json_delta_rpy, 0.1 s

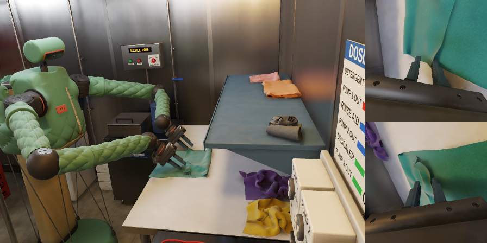R 860 -98 932, 73 16 -67, -65 -15 -74, 26. L 836 122 931, 74 -4 -67, -67 4 -74, 26. Base. Camera 1308 -1340 1646, -30 89 -34, 95 30 -8

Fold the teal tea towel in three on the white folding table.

{"right": {"position": {"x": -7.7, "y": -1.8, "z": 0.3}}, "left": {"position": {"x": -7.3, "y": 1.0, "z": 0.3}}}
